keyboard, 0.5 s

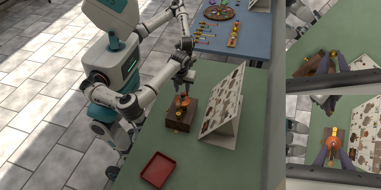R 132 847 863, 10 96 25, 92 1 -40, 42. L 170 950 1056, -1 100 0, 81 1 59, 27. Base. Camera 1093, -6 71 71, 100 8 0

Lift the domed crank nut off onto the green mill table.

R> d6 f1 w14 k10 j4 L> d13 f67 w75 e48 x12
